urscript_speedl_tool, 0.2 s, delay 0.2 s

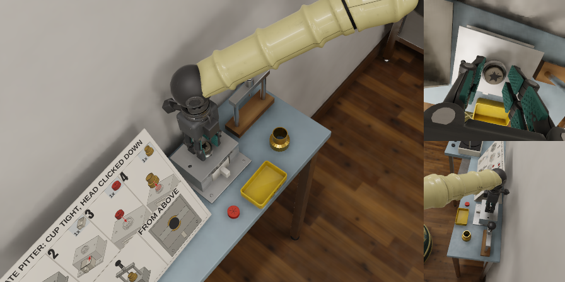R -107 1014 585, 0 100 0, 67 0 75, 40. Camera 1118, -7 86 50, 100 9 0

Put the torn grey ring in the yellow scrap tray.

speedl(in_tool([0.000, 0.000, 0.000, 0.00, 0.00, 0.00]), a=5)
rq_move(212)
